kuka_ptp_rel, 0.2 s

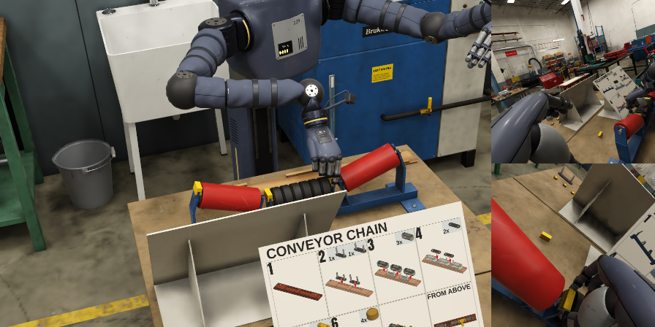R joints 90 52 -96 110 51 -79 85, 570 -242 115, 0 0 -100, 94 -35 0, 16, tips 15 25 124, 15 66 125, 7 45 62, -10 42 56, -22 42 51. L joints 75 29 -30 55 107 -84 -32, 656 161 335, -9 -62 -78, -50 71 -50, 96, tips 15 12 123, 21 -106 124, 4 -106 125, -13 -107 122, -28 -104 102. Torso joints 705. Camera 1650 -1205 1079, -71 47 -53, 59 81 -7

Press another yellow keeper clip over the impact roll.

R: PTP_REL {A1 -0.05, A2 -0.04, A3 0.00, A4 -0.10, A5 -0.01, A6 0.05, A7 -0.03}
R: GRIP(0.8)
R: SET_thumb({thumb_x -0.7, thumb_y -7.7, thumb_z 2.1})
R: SET_index({index_x -0.7, index_y 7.1, index_z 2.3})
L: PTP_REL {A1 0.03, A2 -0.06, A3 -0.02, A4 -0.16, A5 -0.01, A6 -0.01, A7 -0.09}
